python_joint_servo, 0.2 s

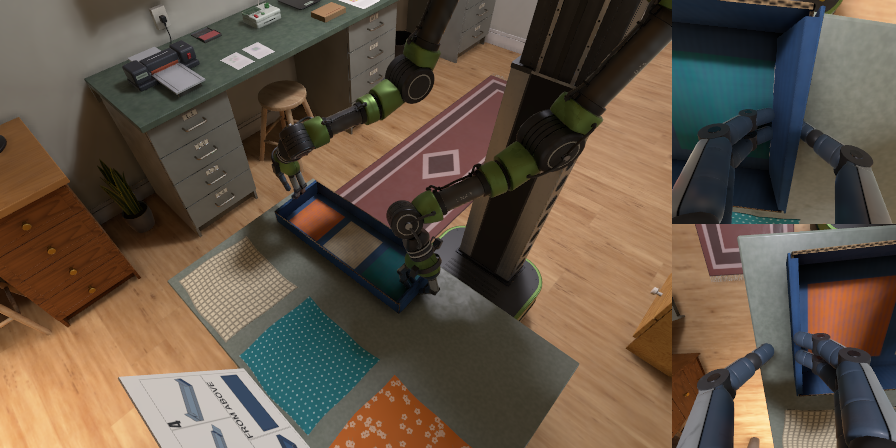R joints 18 17 68 -39 -73 -102, 541 -434 67, 0 1 -100, -5 100 1, 22, tips 0 -20 146, 12 19 146, -12 19 146. L joints -28 23 50 -31 -94 -55, 518 44 19, 1 -6 -100, -5 100 -6, 19, tips 0 18 144, 12 -18 146, -12 -18 146. Torso joints 788. Base. Camera 1009 341 950, -41 -50 -77, -72 69 -7
right.servo_j([0.308, 0.290, 1.180, -0.673, -1.267, -1.788])
right.gripper.move(0.022)
right.move_thumb(0.000, -0.020, 0.146)
right.move_index(0.012, 0.019, 0.146)
right.move_middle(-0.012, 0.019, 0.146)
left.servo_j([-0.492, 0.408, 0.867, -0.541, -1.634, -0.958])
left.gripper.move(0.019)
left.move_thumb(0.000, 0.018, 0.144)
left.move_index(0.012, -0.018, 0.146)
left.move_middle(-0.012, -0.018, 0.146)
torso.move(0.788)
base.move(0.000, 0.000, 0.000)

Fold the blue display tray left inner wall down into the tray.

right.servo_j([0.302, 0.294, 1.136, -0.692, -1.243, -1.753])
right.gripper.move(0.030)
right.move_index(0.012, 0.026, 0.150)
right.move_middle(-0.012, 0.028, 0.150)
left.servo_j([-0.480, 0.399, 0.886, -0.531, -1.627, -0.972])
left.gripper.move(0.002)
left.move_thumb(0.000, -0.009, 0.129)
left.move_index(0.012, 0.001, 0.139)
left.move_middle(-0.012, 0.001, 0.139)
torso.move(0.787)
